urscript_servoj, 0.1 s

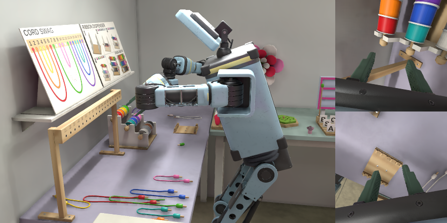R joints 94 64 -65 123 -90 104 13, 400 -303 201, -1 -1 -100, 70 -71 0, 42. L joints 109 17 -93 112 -142 93 4, 534 16 222, 77 1 -64, -64 2 -77, 60. Torso joints 458. Base. Camera 42 1550 685, 19 -94 -29, -98 -19 -2
servoj([1.6446, 1.1094, -1.1281, 2.1410, -1.5678, 1.8071, 0.2258]) # right
rq_move(157) # right
servoj([1.9052, 0.2989, -1.6149, 1.9614, -2.4769, 1.6290, 0.0649]) # left
rq_move(116) # left
set_torso([0.458])
set_base([0.000, 0.000, 0.0000])

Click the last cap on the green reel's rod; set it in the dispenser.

halt
